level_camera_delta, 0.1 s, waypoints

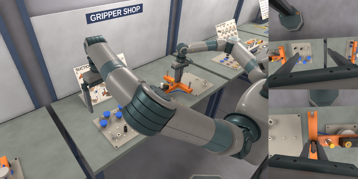R 327 776 1169, 0 100 0, -88 0 -48, 25. L -140 512 605, 0 100 0, -73 0 -69, 128. Base. Camera 887, -1 59 81, 100 2 0

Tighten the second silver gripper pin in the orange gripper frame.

R500500499500591500475 L501500500 B500500500
